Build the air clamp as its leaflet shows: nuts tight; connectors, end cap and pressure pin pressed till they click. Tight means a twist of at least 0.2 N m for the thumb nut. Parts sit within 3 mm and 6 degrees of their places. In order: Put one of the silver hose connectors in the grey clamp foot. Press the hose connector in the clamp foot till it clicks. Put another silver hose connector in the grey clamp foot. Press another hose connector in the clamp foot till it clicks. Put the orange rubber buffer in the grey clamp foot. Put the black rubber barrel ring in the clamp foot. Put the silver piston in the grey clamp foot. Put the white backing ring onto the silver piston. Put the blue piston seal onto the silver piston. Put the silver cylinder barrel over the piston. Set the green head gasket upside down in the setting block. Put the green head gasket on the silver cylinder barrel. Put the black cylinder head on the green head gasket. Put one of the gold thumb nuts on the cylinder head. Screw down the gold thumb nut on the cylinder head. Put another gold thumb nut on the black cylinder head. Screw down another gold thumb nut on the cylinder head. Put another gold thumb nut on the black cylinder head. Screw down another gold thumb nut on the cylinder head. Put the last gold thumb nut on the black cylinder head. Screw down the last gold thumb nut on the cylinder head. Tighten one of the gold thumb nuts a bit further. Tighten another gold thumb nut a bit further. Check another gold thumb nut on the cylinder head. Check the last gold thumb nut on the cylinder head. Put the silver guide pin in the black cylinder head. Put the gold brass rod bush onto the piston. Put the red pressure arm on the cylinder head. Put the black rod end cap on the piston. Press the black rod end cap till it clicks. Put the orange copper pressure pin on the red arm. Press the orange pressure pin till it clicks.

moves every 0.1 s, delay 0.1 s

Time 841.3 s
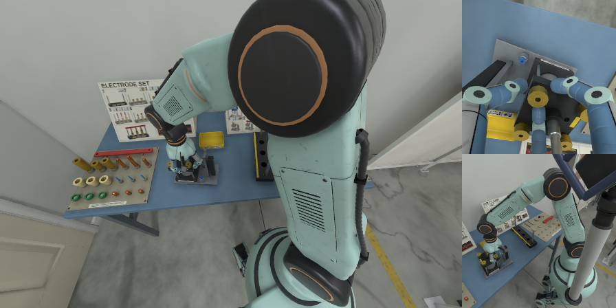C554 R457629327500600500402500520031t500477647i520512647m479512647e515517285 E476554

Rt500506500i495497500m505498500
Rt500504500i495497500m504498500
Rt500500499i495497500m505497500
R500500500t500504498i497498498m503498498
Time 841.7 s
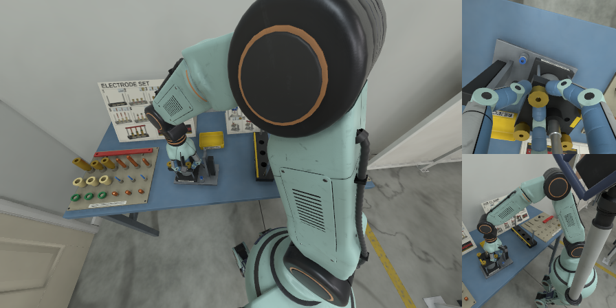C554 R458629327500600500402500520022t500481648i516509648m483510647e515517285 E476554

Rt500511495i490494494m510494494
R500500500500504500500t500517493i483491490m517490490
R500500500500517500500t500519491i480489487m520488488
R500500500500530500500
R500500500500542500500m519487488
